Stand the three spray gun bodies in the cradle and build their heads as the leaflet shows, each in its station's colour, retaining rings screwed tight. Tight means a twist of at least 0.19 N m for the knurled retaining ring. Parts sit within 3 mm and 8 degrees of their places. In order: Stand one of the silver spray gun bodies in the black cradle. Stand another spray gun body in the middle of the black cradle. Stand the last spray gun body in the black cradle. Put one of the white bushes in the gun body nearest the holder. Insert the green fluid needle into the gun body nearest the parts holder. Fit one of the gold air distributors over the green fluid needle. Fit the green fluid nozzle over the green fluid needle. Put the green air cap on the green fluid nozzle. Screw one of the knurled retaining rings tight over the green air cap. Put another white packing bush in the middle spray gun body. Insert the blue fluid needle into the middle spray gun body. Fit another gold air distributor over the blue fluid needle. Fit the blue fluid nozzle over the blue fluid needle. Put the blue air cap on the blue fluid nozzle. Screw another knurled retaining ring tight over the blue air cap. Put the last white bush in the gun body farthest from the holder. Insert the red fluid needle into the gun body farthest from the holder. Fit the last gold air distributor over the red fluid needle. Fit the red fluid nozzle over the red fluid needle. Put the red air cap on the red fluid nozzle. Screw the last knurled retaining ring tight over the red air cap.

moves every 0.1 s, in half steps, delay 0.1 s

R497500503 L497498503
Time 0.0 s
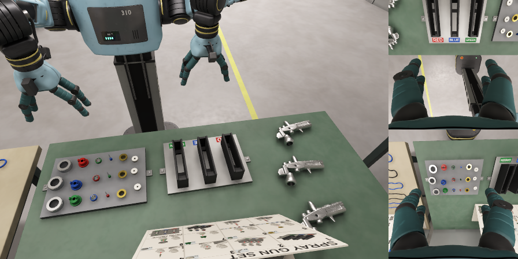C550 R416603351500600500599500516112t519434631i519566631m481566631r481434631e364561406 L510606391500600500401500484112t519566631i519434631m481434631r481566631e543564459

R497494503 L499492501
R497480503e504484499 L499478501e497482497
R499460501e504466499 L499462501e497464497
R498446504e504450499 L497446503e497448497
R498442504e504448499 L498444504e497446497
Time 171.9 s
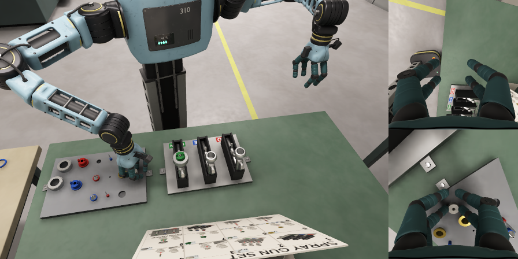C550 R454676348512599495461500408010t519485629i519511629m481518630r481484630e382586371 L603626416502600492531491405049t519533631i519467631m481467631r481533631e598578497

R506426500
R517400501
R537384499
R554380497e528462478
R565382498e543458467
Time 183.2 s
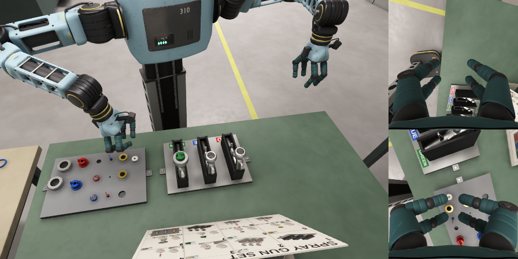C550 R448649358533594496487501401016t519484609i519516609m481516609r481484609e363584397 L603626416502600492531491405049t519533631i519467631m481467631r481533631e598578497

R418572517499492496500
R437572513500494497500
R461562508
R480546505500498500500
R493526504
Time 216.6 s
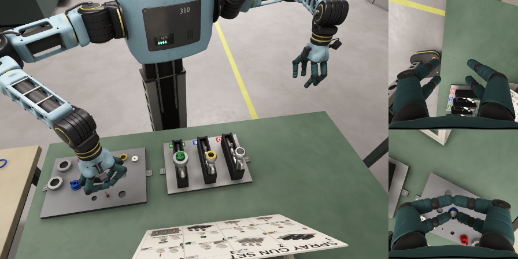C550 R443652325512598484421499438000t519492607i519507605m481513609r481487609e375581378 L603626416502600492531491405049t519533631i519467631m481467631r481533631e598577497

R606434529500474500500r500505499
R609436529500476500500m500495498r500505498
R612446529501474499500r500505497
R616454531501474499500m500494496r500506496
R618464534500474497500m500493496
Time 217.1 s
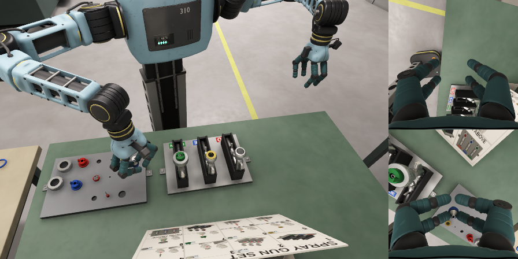C550 R467638331515598486435499424005t519489609i519510609m481513611r481487611e388575367 L603626416502600492531491405049t519533631i519467631m481467631r481533631e598578497

R621474534499474499500
R621484534499474499500m500492495r500507495e604482463
R623492533501474499500e609484469
R623496533500476497500m500491494r500508494
R623498533500476497500
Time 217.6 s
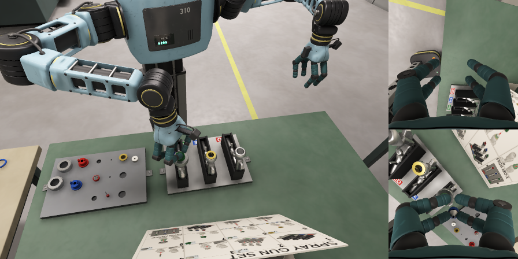C550 R494632337517598490451500413005t519489609i519510609m481513611r481487611e409570358 L603626416502600492531491405049t519533631i519467631m481467631r481533631e598578497

R617504532499476499500m500491493r500508493
R605516530499478499500m500490492r500509492
R579524523500484497500
R546530513499490496500m500489492r500510492
R517526504
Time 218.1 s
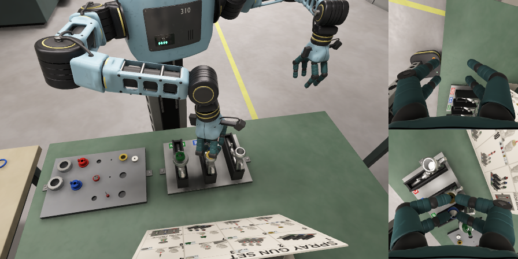C550 R518634344518598494466500406005t519489609i519510609m481513611r481487611e432572356 L603626416502600492531491405049t519533631i519467631m481467631r481533631e598578497

Rm500489491r500511491
hold
R496500501m500488491r500512491
Rm500488490
Rm500487490r500513490
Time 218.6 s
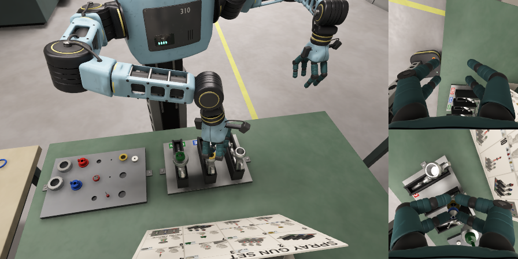C550 R521638344520598493468500405005t519489609i519510609m481513611r481487610e434573356 L603626416502600492531491405049t519533631i519467631m481467631r481533631e598578497

hold
Rm500487489
Rm500486489r500514489
Rm500486488
Rr500515488
Rm500485487
hold
Rr500516487
Rm500484486
Rr500517486
Rm500484485
Rm500483485
R496498501r500518485
Rm500483484
Rr500518484
Rm500482483r500519484
hold
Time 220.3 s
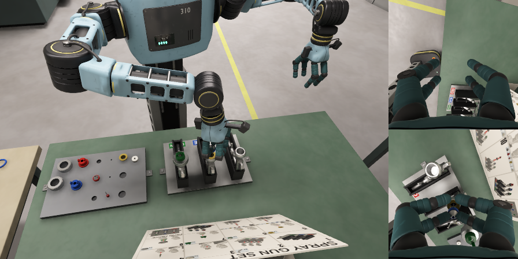C550 R521638344520598493468500405005t519489609i519510609m481513611r481487610e434573356 L603626416502600492531491405049t519533631i519467631m481467631r481533631e598578497

Rm500482482r500519483
R497500500m500481482r500520483
R496510501r500520482
R496520501m500481481
R497528503r500521481
R497530503m500480480
R497528503
R496522501m500480479r500522480
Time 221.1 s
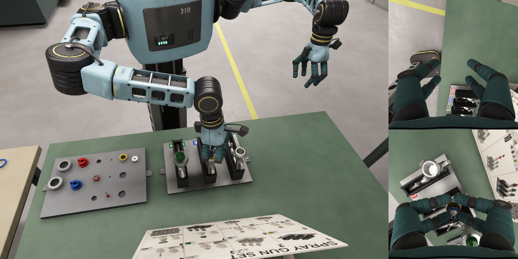C550 R521642344520598493468500405005t519489609i519510609m481513611r481487610e434575356 L603626416502600492531491405049t519533631i519467631m481467631r481533631e598578497

hold
R497504500500500500500r500522479
Rm500479478
Rr500523478
Rm500479477
Rt500494500i500507500m500484479r500518480
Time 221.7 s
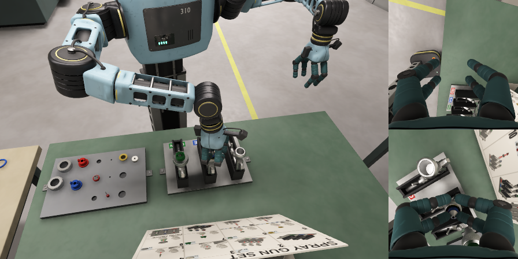C550 R521645344520598494468500405005t519489609i519510609m481513611r481487610e435577356 L603626416502600492531491405049t519533631i519467631m481467631r481533631e598578497

Rt500485501i500515501m500491483r500510484
Rm500494485r500508485
Rm500495487r500506486
Rm500497492r500505490
Rm500498495r500503493
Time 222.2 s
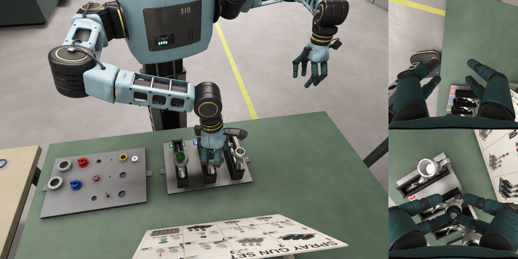C550 R521645344520598493468500405032t519475610i519524610m481514603r481486604e435577356 L603626416502600492531491405049t519533631i519467631m481467631r481533631e598578497

Rm500499497r500501497
Rm500500498r500499498
R497498503m500503501r500496501
R497488503m500508505r500491505
R493474501m500509506r500490506
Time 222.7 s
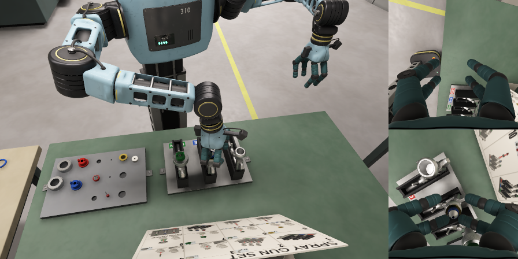C550 R521645344520598493468500405035t519475610i519525610m481516603r481485603e435577356 L603626416502600492531491405049t519533631i519467631m481467631r481533631e598578497

R472458498500498500500
R444452497500496500500r500495503
R410464495500494497500
R383480492500492497500e388488506
R369494491500490497500
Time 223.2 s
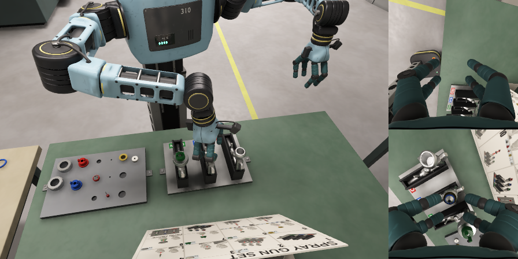C550 R513638344520598493470500405035t519474610i519525610m481525609r481475609e426573356 L603626416502600492531491405049t519533631i519467631m481467631r481533631e598578497

R363498491500490497500
R363504491500490497500
R363508491499490499500
R366516491500490500500
R366522491500490500500
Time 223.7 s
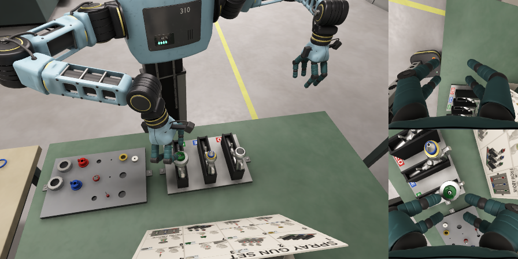C550 R485637341524597494477500403035t519474610i519525610m481525609r481475609e397575362 L603626416502600492531491405049t519533631i519467631m481467631r481533631e598577497

R367530492501490499500
R369538491501490499500
R370546493501490499500
R373550493500490497500
R376552493500490497500
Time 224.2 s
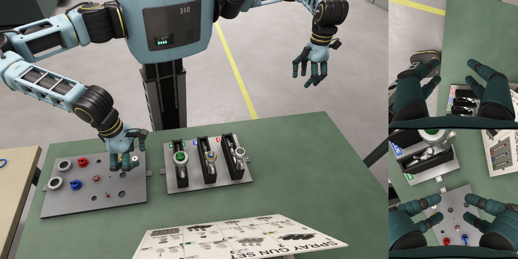C550 R457644339527596496484500401035t519474610i519525610m481525609r481475609e375580378 L603626416502600492531491405049t519533631i519467631m481467631r481533631e598577497

R376552493499490499500
R376552493499490499500
R374552491499490499500
R377552492499490499500e477508555
R380556492500492500500e483510542
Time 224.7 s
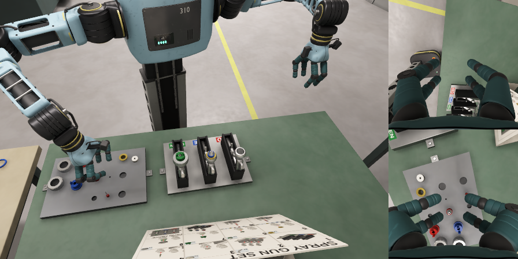C550 R430655337530596498492500400035t519474610i519525610m481525609r481475609e364583394 L603626416502600492531491405049t519533631i519467631m481467631r481533631e598577497

R396562494500492500500
R417568497500494500500
R448560498500496500500
R473548500
R490526501
